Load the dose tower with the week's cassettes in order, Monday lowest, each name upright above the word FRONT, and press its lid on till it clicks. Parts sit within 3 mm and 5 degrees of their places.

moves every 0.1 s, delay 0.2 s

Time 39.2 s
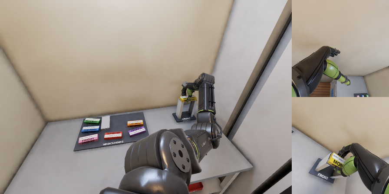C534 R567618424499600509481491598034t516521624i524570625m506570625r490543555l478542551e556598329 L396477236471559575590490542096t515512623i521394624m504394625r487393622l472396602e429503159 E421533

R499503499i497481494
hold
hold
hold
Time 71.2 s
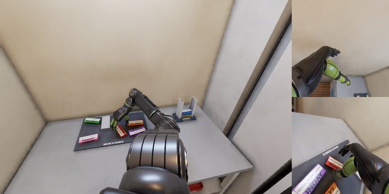C534 R462646385490599493420488441058t515510625i524584626m506583625r490540566l479539559e523606344 L396477236471559575590490542096t515512623i521394624m504394625r487393622l472396602e430503159 E421533

hold
R501499498
hold
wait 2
R500506499
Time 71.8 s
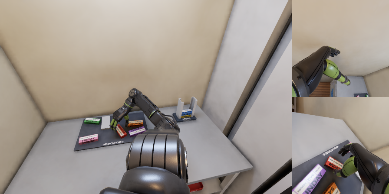C534 R462646385490599493420488441058t515510625i524584626m506583625r490540566l479539559e523606343 L396477236471559575590490542096t515512623i521394624m504394625r487393622l472396602e430503159 E421533

R499513499
R499516499
R499516499
R500514499
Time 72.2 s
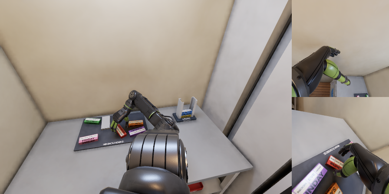C534 R461650385490599492420488441058t515510625i524584626m506583625r490540566l479539559e522606343 L396477236471559575590490542096t515512623i521394624m504394625r487393622l472396602e430503159 E421533

R501510498
R501505498
R500500499
hold
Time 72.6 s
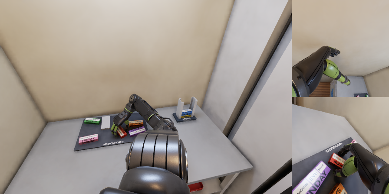C534 R461656385490599493420488441059t515510625i524584626m506583625r490540566l479539559e521608342 L396477236471559575590490542096t515512623i521394624m504394625r487393622l472396602e430503159 E421533

hold
Rt500505500i500496500m500495500
hold
Ri500496500m500495500
Rt500504500i500495500m500495500
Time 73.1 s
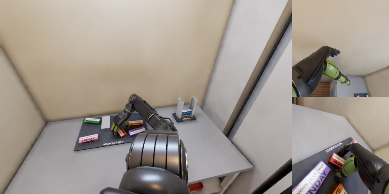C534 R461656385490599493420488441055t515511625i524582626m506581625r490540566l479539559e520608342 L396477236471559575590490542096t515512623i521394624m504394625r487393622l472396602e430503159 E421533

Rt500504500i500494500m500495500
Rt500504500i500494500m500495500
Rt500504500i500494500m500495500
Rt500505500i500493500m500495500
